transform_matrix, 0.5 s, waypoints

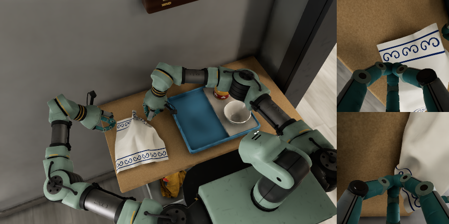R 534 156 54, 0 33 -94, 1 94 33, 0, tips 0 -5 145, 5 3 147, -5 3 147. L 560 316 56, 0 -57 -82, 0 -82 57, 0, tips 0 5 147, 5 -3 147, -5 -3 146. Base. Camera -74 246 1006, 53 -15 -84, -35 -94 -5
right matrix: -1.000 0.008 -0.004 0.534 0.006 0.943 0.333 0.156 0.006 0.333 -0.943 0.054; gripper: 0.000; thumb: 0.000 -0.005 0.145; index: 0.005 0.003 0.147; middle: -0.005 0.003 0.147
left matrix: 1.000 -0.003 0.002 0.560 -0.001 -0.820 -0.573 0.316 0.004 0.573 -0.820 0.056; gripper: 0.000; thumb: 0.000 0.005 0.147; index: 0.005 -0.003 0.147; middle: -0.005 -0.003 0.146
base: 0.000 0.000 0.000

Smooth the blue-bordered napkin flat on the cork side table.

right matrix: -1.000 -0.001 -0.002 0.534 -0.001 0.941 0.338 0.163 0.001 0.338 -0.941 0.052; gripper: 0.047; thumb: 0.000 0.023 0.125; index: -0.031 -0.018 0.110; middle: 0.031 -0.018 0.110
left matrix: 1.000 -0.003 0.003 0.563 -0.001 -0.820 -0.573 0.308 0.004 0.573 -0.820 0.054; gripper: 0.048; thumb: 0.000 -0.025 0.123; index: -0.032 0.018 0.109; middle: 0.030 0.017 0.110
